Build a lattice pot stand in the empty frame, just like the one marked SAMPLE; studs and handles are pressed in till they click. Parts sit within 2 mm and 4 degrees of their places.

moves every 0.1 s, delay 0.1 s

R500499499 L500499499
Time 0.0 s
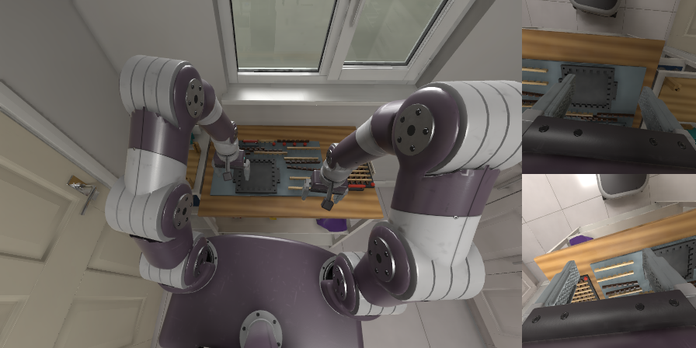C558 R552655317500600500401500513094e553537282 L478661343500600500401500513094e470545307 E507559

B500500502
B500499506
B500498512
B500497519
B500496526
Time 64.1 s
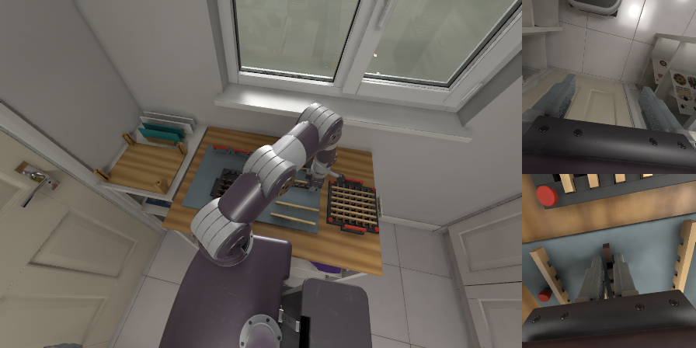C558 R561704356500600500480500402018e537585332 L387661209500600500482500402094e423546199 E420558

hold
R500499499500500500482
hold
hold
hold
R499497500
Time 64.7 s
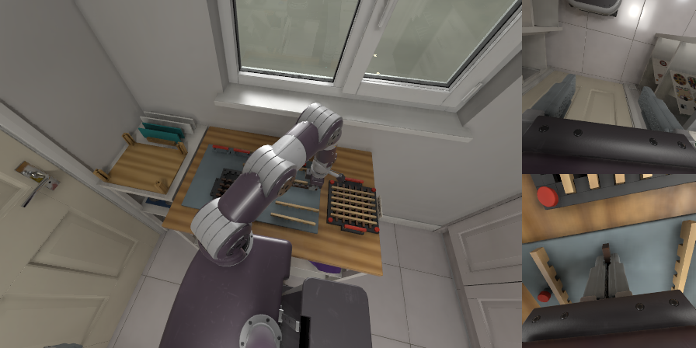C558 R561704356500600500480500402008e537585332 L387661210500600500482500402094e423546199 E420558

R499487500
R496477500
R485477500
R471483502
R458488504
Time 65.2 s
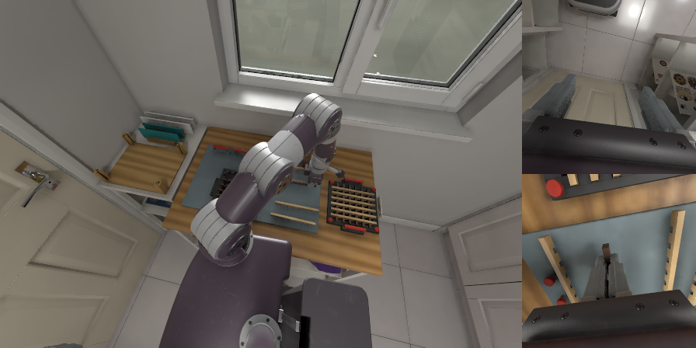C558 R555695357501600500480500402008e532576333 L387661210500600500482500402094e423546199 E420558

R450492506
R446496506
R446498507
R446500507500501501500
R446501507
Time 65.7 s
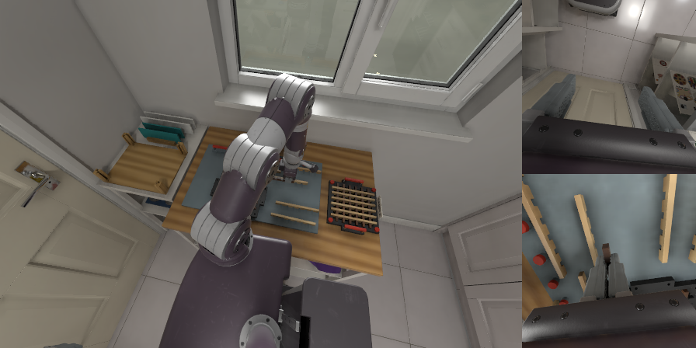C558 R528693360501600500479500402008e516570340 L387661210500600500482500402094e424546199 E420558

R445501507
R446502506
R453503506
R462505504
R475505502
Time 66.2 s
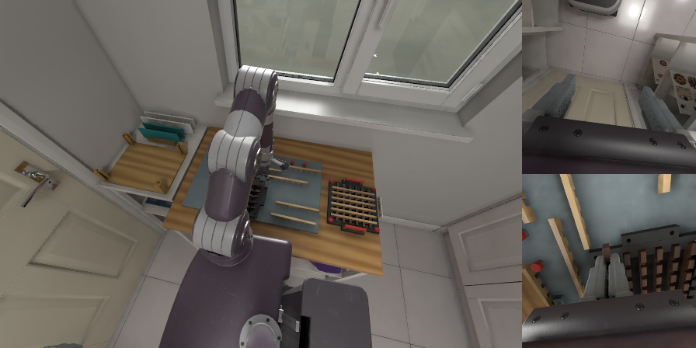C558 R503695364501600500479500402008e499570347 L387661209500600500482500402094e424546199 E420558

R486505501
hold
hold
hold
R500499499
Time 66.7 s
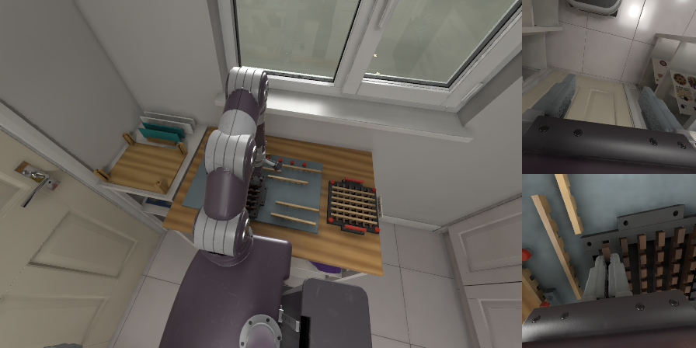C558 R499697364500600500479500402008e496571348 L387661209500600500482500402094e424546199 E420558

R499500499
R498504500500500502500
R497509500501500504500
R498509500
R500507500501500502500
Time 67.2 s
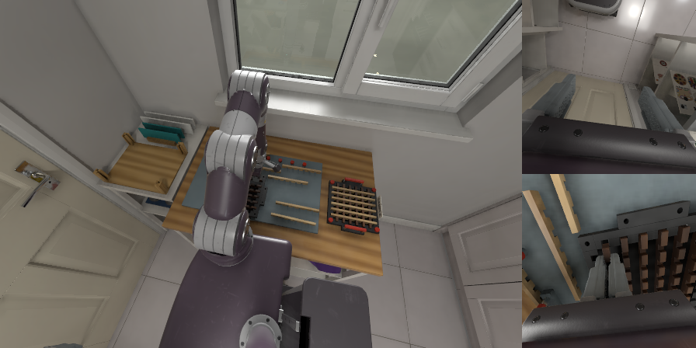C558 R498700365497600501479500402008e497574348 L387661209500600500482500402094e424546199 E420558

R503504499
R505501498500500500500
R504500498500500498500
R501501498500500497500
R499502499500500497500
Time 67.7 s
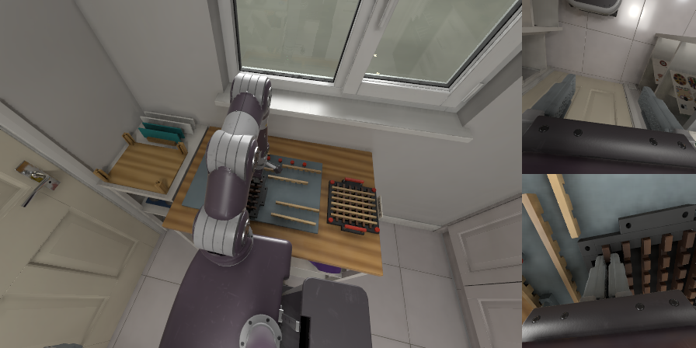C558 R500701365498600501479500402008e498576349 L387662210500600500482500402094e424546199 E420558

R498502499500500498500
hold
hold
hold
R499499499500500500514
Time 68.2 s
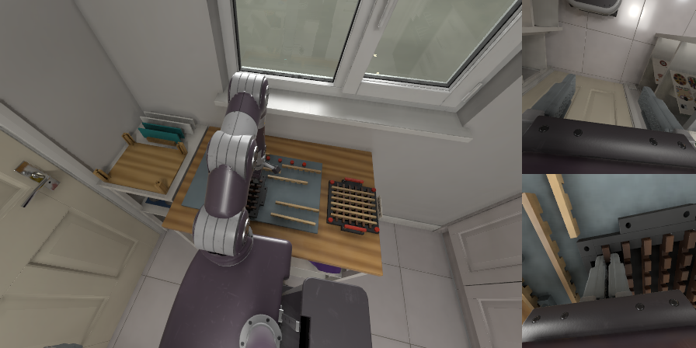C558 R499702365500600501479501402008e496576350 L387661209500600500482500402094e424546199 E420558

R499500499499500500510
hold
hold
R501497499
R501490499
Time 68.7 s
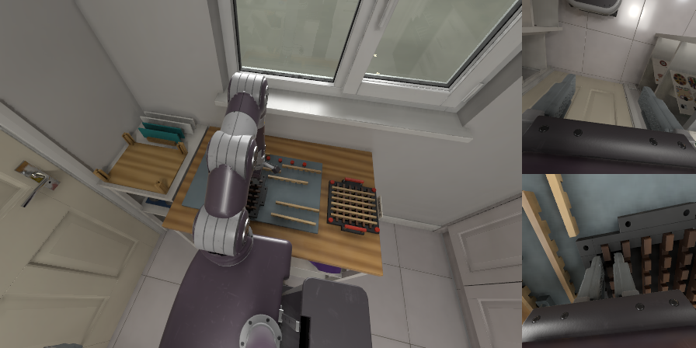C558 R499702364500600500479500402018e496576350 L387661209500600500482500402094e424546199 E420558

R501484501
R506486509
R513491518
R519496525500501500500
R522499528
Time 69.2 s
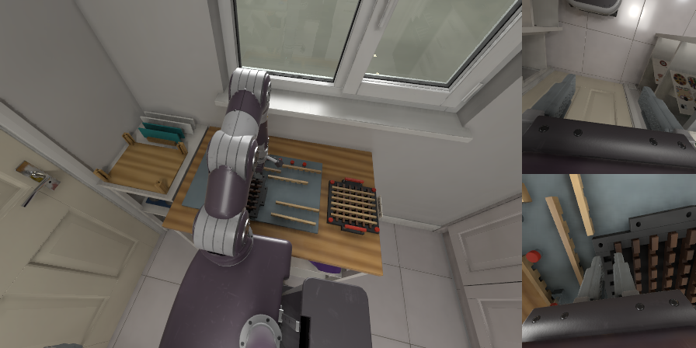C558 R504697372500600500478500402018e499573349 L387661210500600500482500402094e424546199 E420558

R520502526500501499500
R515503522501501499500
R510504514501501500500
R506504507
hold
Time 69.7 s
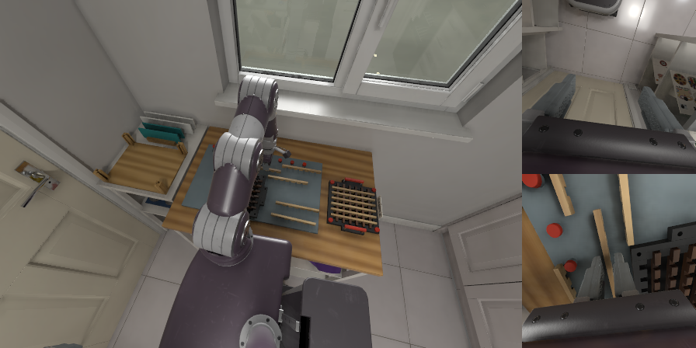C558 R511699381500600500477500403018e503579351 L387661209500600500482500402094e424546199 E420558

R501500500
hold
hold
R499506499
R499511499
R499509500
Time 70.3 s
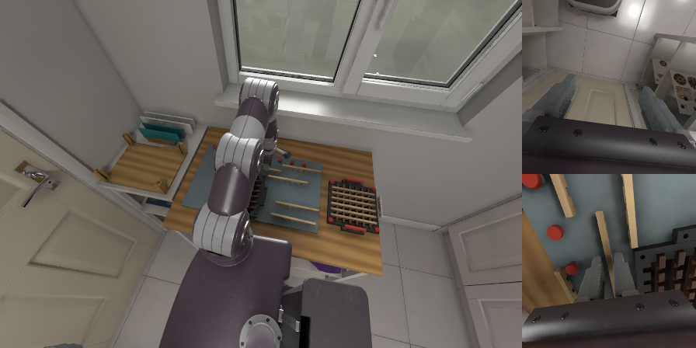C558 R511702382500600500477500403018e503582352 L387661209500600500482500402094e424546199 E420558

R500504500500500500482
hold
hold
hold
R500498499
R500488499
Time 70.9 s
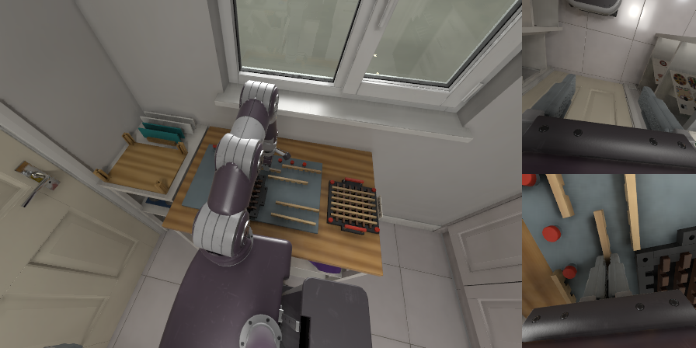C558 R511703382500600500477500403008e503583352 L387661209500600500482500402094e424546199 E420558

R497478498501502500500
R488478491500510500500
R477483483500520500500
R467489477499530500500
R460493474499536500500
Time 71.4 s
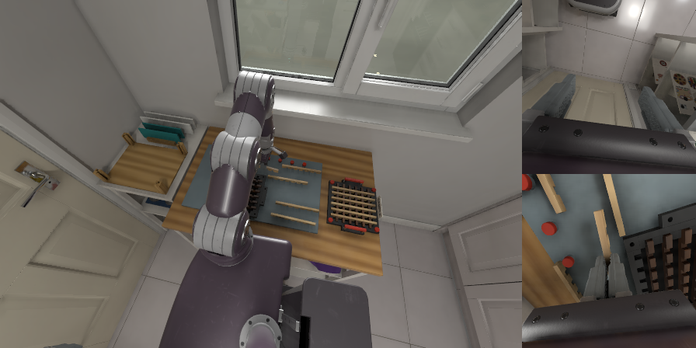C558 R504694377500600501458501409008e496572349 L387661209500600500482500402094e424546199 E420558

R457496471499538501500
R457497470500538501500
R457498470500538501500
R457499471500538501500
R457500471499538501500
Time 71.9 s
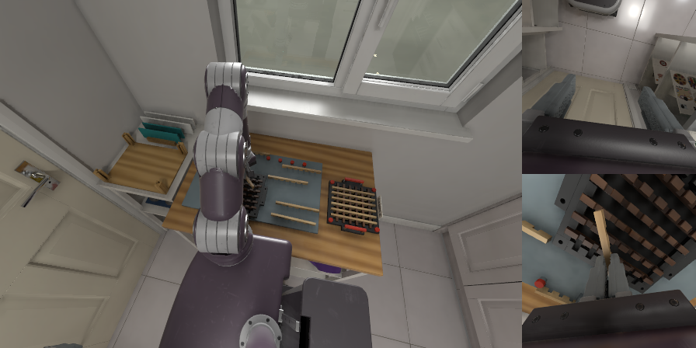C558 R482693363501600501409501458008e480567347 L387661209500600500482500402094e424546199 E420558

R458502471499538501500
R464504473500533500500e465502497 Le501500500
R472504479500527500500e471504496
R481504488500518500500e482505497
R490505493500510501500e490506499
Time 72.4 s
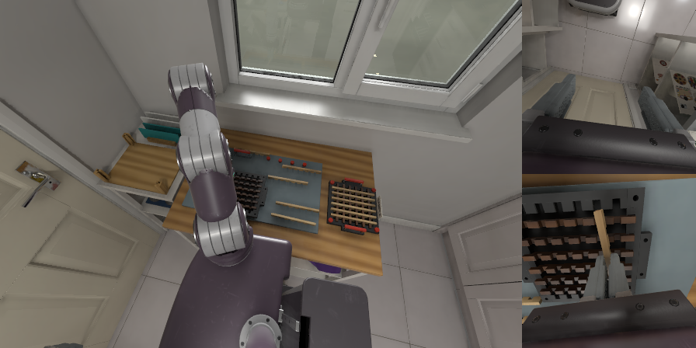C558 R463695350501600500401501516008e464569345 L387662210500600500482500402094e424547199 E420558

R496503497e497504501
Re500502500
R501499499
hold
R501500499
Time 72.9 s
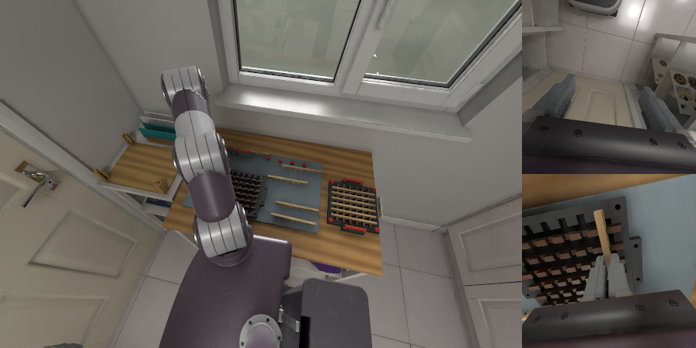C558 R461696349500600500402500521008e463569345 L387661210500600500482500402094e424546199 E420558

R501503501501500500500
R502506502503500499500
R501506502
R501505500
R500503499
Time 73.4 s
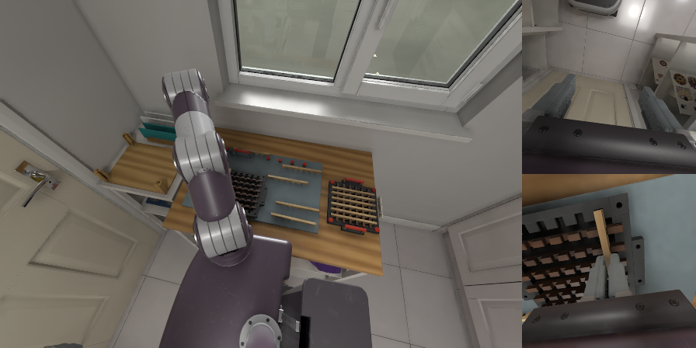C558 R462699349501600502402501521008e462572346 L387662210500600500482500402094e425546199 E420558

R500501497
R500501497500501501500
R500501498498501501500
R500501499
R501501500499500500500
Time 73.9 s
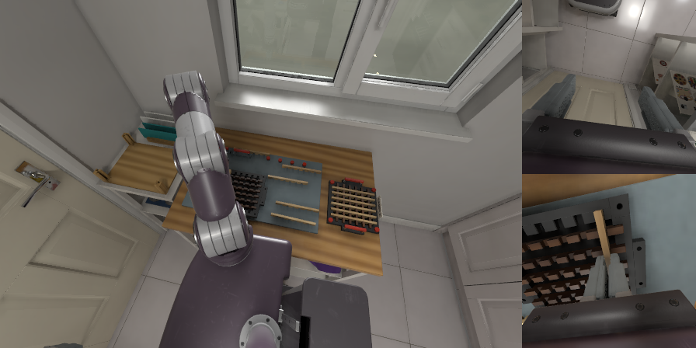C558 R461700349500600501402500521008e462573347 L387661210500600500482500402094e424546199 E420558

R501501500499500500500
hold
hold
hold
hold
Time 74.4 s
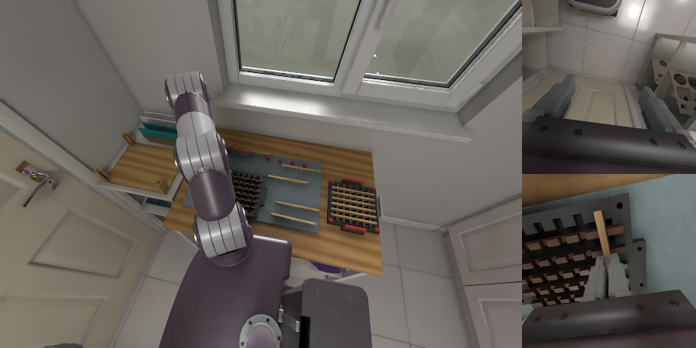C558 R462701349500600500402501521008e462574347 L387662210500600500482500402094e424546199 E420558

hold
R502499498
hold
hold
R501499498500500500515
R501499498500500500510
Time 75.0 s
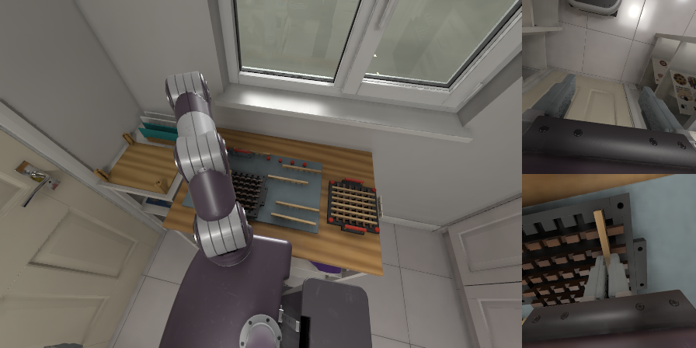C558 R462701349500600500402500521015e463574347 L387662210500600500482500402094e425546199 E420558

R501499499
hold
R501497499
R501492499
R503487499500502500500
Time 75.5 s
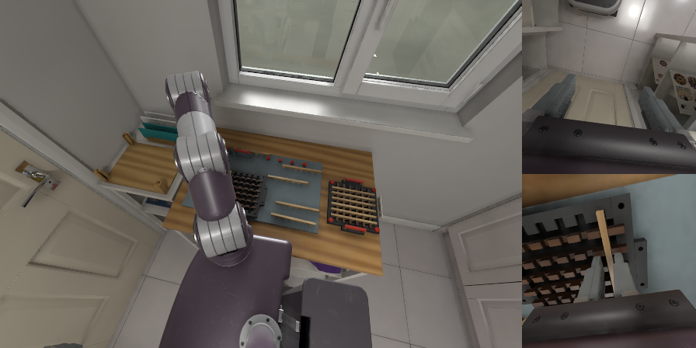C558 R462700349500600500402500521018e463572346 L387662210500600500482500402094e425546199 E420558

R513486502500509500500
R526488505500517500500
R539491510500525500500
R547493512500531500500
R550496513500533500500
